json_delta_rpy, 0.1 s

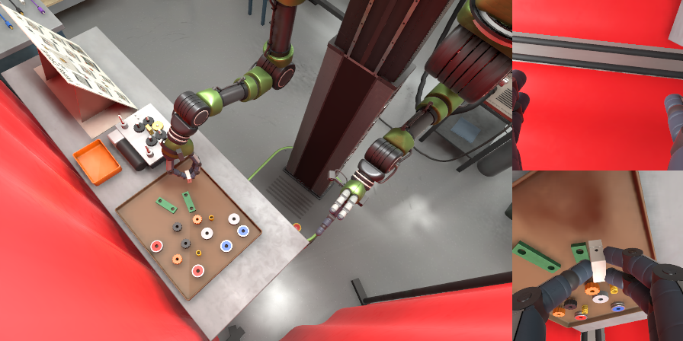R 481 -205 932, 11 31 -95, -91 42 3, 7, tips 0 -12 144, 12 12 146, -12 12 146. L 359 215 1071, 100 0 7, 7 0 -100, 126, tips 0 75 145, 12 -74 147, -12 -74 147. Base. Camera 694 193 1857, -36 -24 -90, -67 74 7

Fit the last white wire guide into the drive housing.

{"right": {"position": {"x": -0.9, "y": -8.7, "z": 5.2}, "rotation": {"roll": 0.3, "pitch": -0.5, "yaw": -10.2}, "grip": 0.00}}
